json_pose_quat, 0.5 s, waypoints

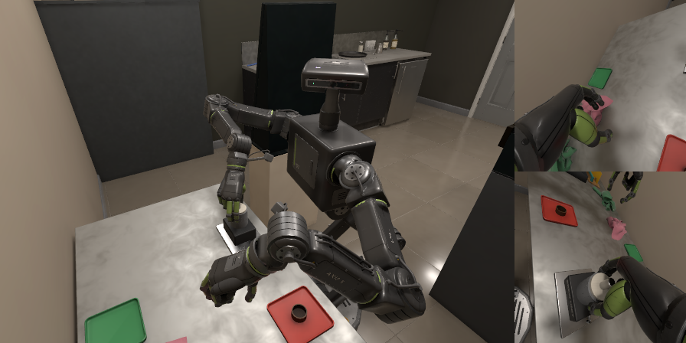R 363 52 927, -1 0 -100, 55 84 -1, 52, tips 14 13 124, 24 80 125, 6 79 125, -10 40 61, -21 40 55. L 470 385 999, 0 0 -100, -89 47 0, 50, tips 16 -14 124, 24 -80 125, 6 -80 125, -10 -40 66, -22 -39 60. Base. Camera 542 741 1523, -29 -80 -53, -94 34 -1
{"right": {"position": [0.363, 0.052, 0.927], "rotation": [0.004, -0.287, -0.958, 0.004], "gripper": 0.052, "thumb": [0.014, 0.013, 0.124], "index": [0.024, 0.080, 0.125], "middle": [0.006, 0.079, 0.125], "ring": [-0.010, 0.040, 0.061], "little": [-0.021, 0.040, 0.055]}, "left": {"position": [0.470, 0.385, 0.999], "rotation": [0.001, 0.517, -0.856, 0.001], "gripper": 0.050, "thumb": [0.016, -0.014, 0.124], "index": [0.024, -0.080, 0.125], "middle": [0.006, -0.080, 0.125], "ring": [-0.010, -0.040, 0.066], "little": [-0.022, -0.039, 0.060]}, "base": [0.000, 0.000, 0.000]}

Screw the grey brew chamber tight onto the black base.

{"right": {"position": [0.363, 0.052, 0.928], "rotation": [-0.002, -0.706, -0.708, 0.003], "gripper": 0.037, "thumb": [0.017, 0.027, 0.122], "index": [0.023, 0.072, 0.124], "middle": [0.006, 0.071, 0.123], "ring": [-0.010, 0.041, 0.058], "little": [-0.021, 0.040, 0.052]}, "left": {"gripper": 0.051, "middle": [0.006, -0.079, 0.125], "little": [-0.022, -0.040, 0.059]}}
